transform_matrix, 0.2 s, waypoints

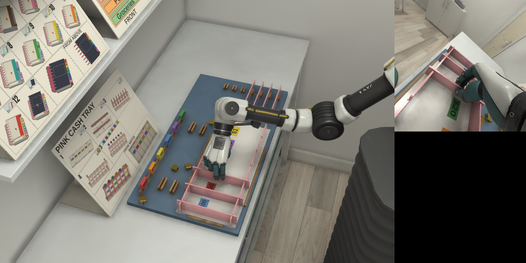R 537 -171 65, 3 12 -99, 28 95 12, 0, tips 15 39 124, 24 53 125, 6 53 125, -10 43 56, -22 42 51. Base. Camera 584 845 1261, 2 -71 -70, -100 0 -2
matrix: -0.958 0.285 0.028 0.537 0.286 0.951 0.119 -0.171 0.008 0.122 -0.993 0.065; gripper: 0.000; thumb: 0.015 0.039 0.124; index: 0.024 0.053 0.125; middle: 0.006 0.053 0.125; ring: -0.010 0.043 0.056; little: -0.022 0.042 0.051
base: 0.000 0.000 0.000

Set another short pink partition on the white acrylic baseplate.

matrix: -0.958 0.285 0.029 0.537 0.286 0.951 0.118 -0.171 0.006 0.121 -0.993 0.060; gripper: 0.001; thumb: 0.016 0.052 0.119; index: 0.023 0.048 0.123; middle: 0.006 0.045 0.122; ring: -0.011 0.042 0.056; little: -0.021 0.041 0.052
